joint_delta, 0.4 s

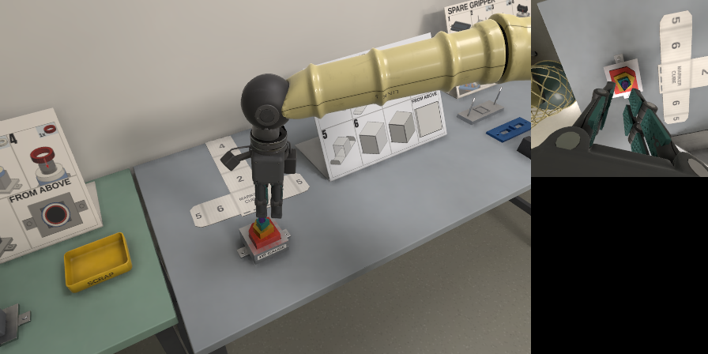R joints 115 16 70 91 115 75 1, 749 106 140, 1 4 -100, 92 -40 -1, 26. Torso joints 555. Camera 270 250 656, 72 -21 -66, -33 -94 -6

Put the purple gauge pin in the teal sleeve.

R550522526548534530528500
